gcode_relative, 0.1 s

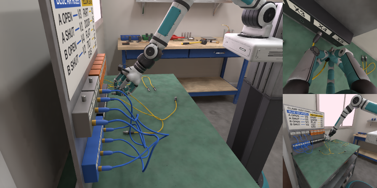R 756 193 130, 65 6 -76, -14 -97 -20, 6, tips 0 -10 141, 6 -3 140, 4 7 140, -4 13 143, -11 -9 143. Base. Camera 638 1001 520, 1 -90 -45, -100 -1 1

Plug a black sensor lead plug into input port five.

G91 G1 X2.4 Y0.5 Z0.4 A0.0 B0.0 C0.0 S4.6
